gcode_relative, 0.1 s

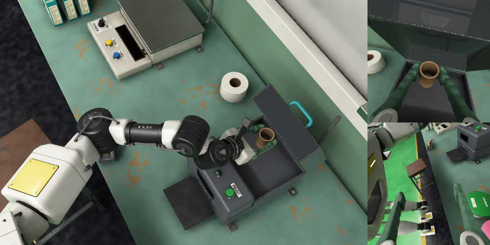R 379 -132 209, -4 86 -51, 98 -6 -19, 124. L 876 278 176, 87 6 -49, 6 -100 0, 45. Camera 368 -54 1248, 25 41 -88, 87 -49 3

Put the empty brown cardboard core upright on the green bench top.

T2 G91 G1 X-13.1 Y9.1 Z10.5 A-0.1 B0.2 C0.3 S40.1
